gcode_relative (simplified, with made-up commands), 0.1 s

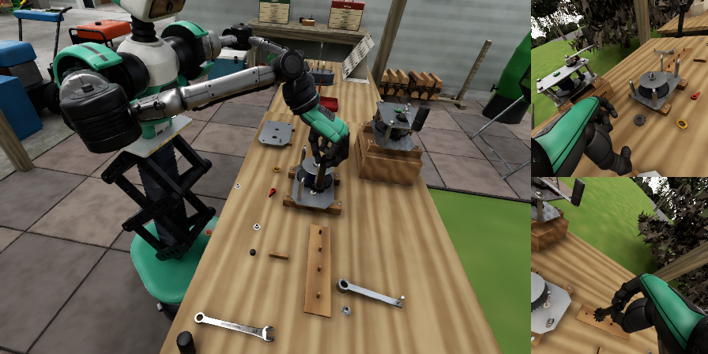R 629 -162 1105, 2 0 -100, 100 7 2, 7, tips 15 35 124, 24 57 125, 6 58 124, -10 43 56, -22 41 51. L 490 242 1005, -5 -30 -95, -96 28 -3, 38, tips 15 -11 113, 15 -83 114, 6 -44 75, -10 -40 66, -21 -39 59. Base. Camera 662 -687 1447, -24 74 -62, 93 35 5

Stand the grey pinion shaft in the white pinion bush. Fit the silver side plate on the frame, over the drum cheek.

T1 G91 G1 X-1.5 Y9.1 Z0.7 A0.1 B-0.2 C0.3 S0.0
T2 G91 G1 X-9.1 Y13.4 Z-4.1 A-1.4 B0.3 C1.8 S39.3
